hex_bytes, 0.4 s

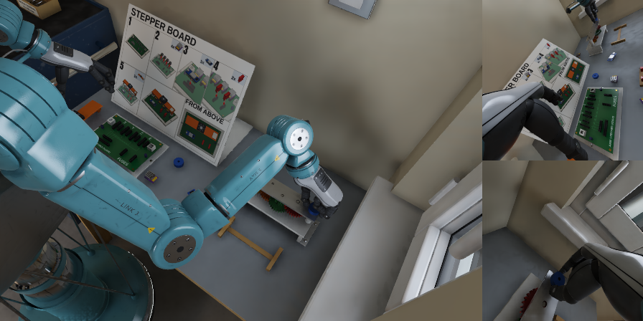R 218 667 350, 0 100 0, 80 0 -60, 14, tips 16 26 124, 15 67 126, 7 44 71. L -346 606 625, 0 100 0, -95 0 -31, 96, tips 15 12 123, 21 -106 124, 4 -106 125. Base. Camera 786, 6 81 58, 100 -7 0

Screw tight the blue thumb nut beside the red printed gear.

800800800800800800E0A71E8398028C67C37FC800800800800800800800800800000800800800800800800800800800800800800
